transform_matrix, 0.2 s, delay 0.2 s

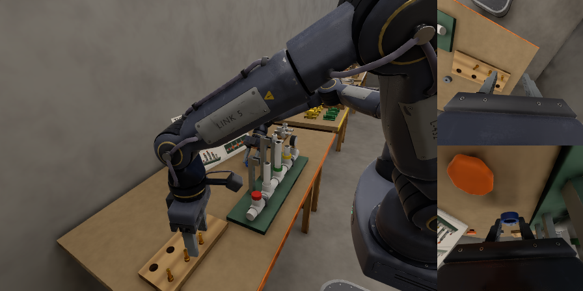R 624 -171 53, 5 70 -72, -100 6 0, 37. L 440 420 240, 0 0 -100, -36 93 0, 55. Base. Camera 182 667 628, 53 -72 -45, -83 -55 -9
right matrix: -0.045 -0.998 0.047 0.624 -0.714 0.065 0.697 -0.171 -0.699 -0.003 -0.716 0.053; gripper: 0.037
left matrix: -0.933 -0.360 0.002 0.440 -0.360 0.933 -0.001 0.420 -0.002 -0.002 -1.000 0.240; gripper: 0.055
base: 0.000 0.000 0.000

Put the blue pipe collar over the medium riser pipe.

right matrix: -0.235 -0.941 0.242 0.639 -0.667 0.337 0.664 -0.166 -0.707 -0.005 -0.707 0.116; gripper: 0.028
left matrix: -0.933 -0.360 0.003 0.441 -0.360 0.933 -0.001 0.420 -0.003 -0.002 -1.000 0.241
